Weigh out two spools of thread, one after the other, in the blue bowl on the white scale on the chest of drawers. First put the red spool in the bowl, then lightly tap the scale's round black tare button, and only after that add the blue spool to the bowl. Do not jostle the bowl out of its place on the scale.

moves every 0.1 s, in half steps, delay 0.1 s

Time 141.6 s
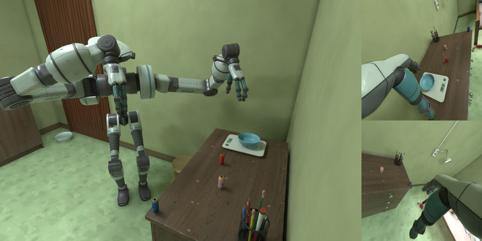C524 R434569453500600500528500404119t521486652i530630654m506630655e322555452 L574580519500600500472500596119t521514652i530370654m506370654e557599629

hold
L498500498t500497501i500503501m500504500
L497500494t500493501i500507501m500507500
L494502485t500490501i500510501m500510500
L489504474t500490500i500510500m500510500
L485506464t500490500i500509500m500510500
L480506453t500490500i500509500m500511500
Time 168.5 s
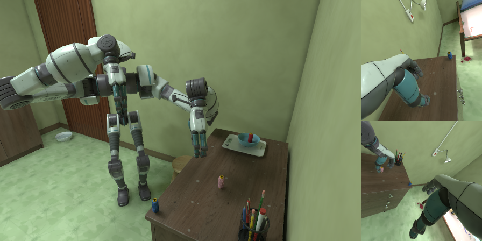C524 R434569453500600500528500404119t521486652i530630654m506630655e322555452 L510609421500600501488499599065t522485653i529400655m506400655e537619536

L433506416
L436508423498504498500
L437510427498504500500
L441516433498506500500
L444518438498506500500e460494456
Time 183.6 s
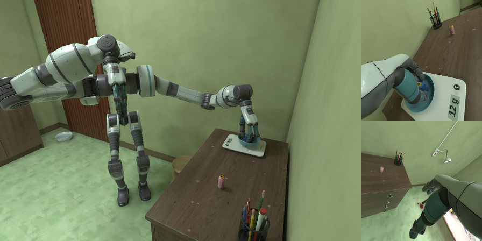C524 R434569453500600500528500404119t521486652i530630654m506630655e322555452 L588630488500600500472500596043t521474653i530410654m506410655e554622612

L500454500t500511500i499490500m500489500
L502444500t500511500i499489500m500489500
L500440502t500511500i500489500m500490500
L497434506t500511500i500489500m500490500
L497428508t500511500i500490500m500490500
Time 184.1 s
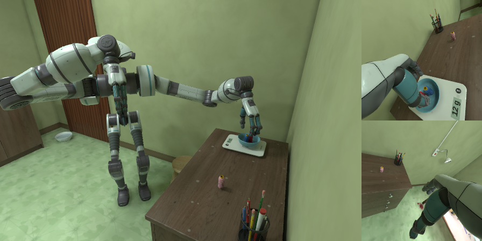C524 R434569453500600500528500404119t521486652i530630654m506630655e322555452 L588617489500600500472500596078t521491653i530392654m506393655e557614611

L494426517t500510500i500491500m500490500
L490428527
L483430536
L476432541
L473438553
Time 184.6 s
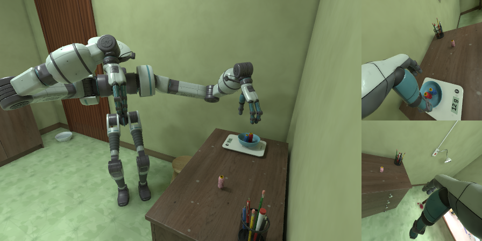C524 R434569453500600500528500404119t521486652i530630654m506630655e322555452 L585597496500600500472500596101t521503653i530382655m506382655e559605613

L473444563
L471454567
L469460562
L472470555
L475476549
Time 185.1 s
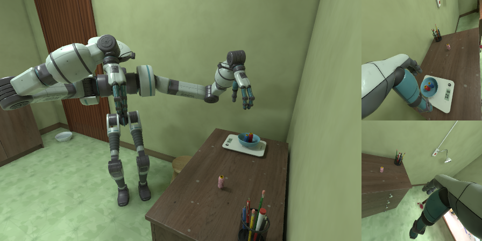C524 R434569453500600500528500404119t521486652i530630654m506630655e322555452 L578586510501600499472501596101t521503653i530382655m506381655e557610616

L480484540e496506512
L486486530e499490522
L491490519e499488520
L494492511
hold
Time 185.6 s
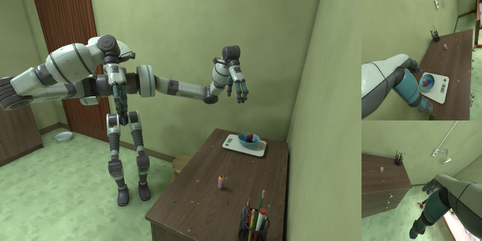C524 R434569453500600500528500404119t521486652i530630654m506630655e322555452 L574582518500600500472500596101t521503653i530382655m506381655e556610619

L498500502
hold
hold
L500500500
hold
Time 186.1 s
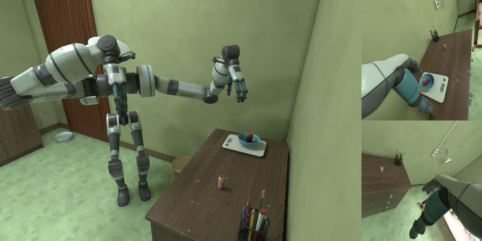C524 R434569453500600500528500404119t521486652i530630654m506630655e322555452 L574582518500600500472500596101t521503653i530382654m506381655e557610619

hold
hold
hold
hold
hold
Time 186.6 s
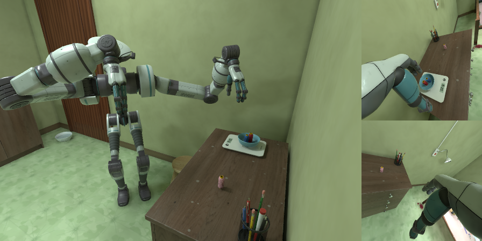C524 R434569453500600500528500404119t521486652i530630654m506630655e322555452 L574582518500600500472500596101t521503653i530382655m506381655e557610619

done
